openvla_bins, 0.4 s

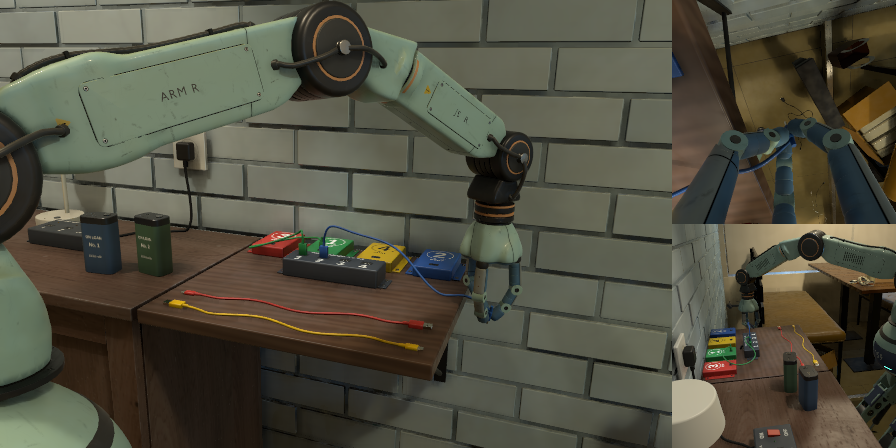R 240 139 929, -1 97 26, 47 23 -85, 2, tips 0 -2 142, 12 6 148, -10 6 148. Base. Camera 1159, 1 -97 -26

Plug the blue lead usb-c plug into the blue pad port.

128 128 128 128 128 128 6 128 112 134 128 133 131 128 128 128 128 128 128
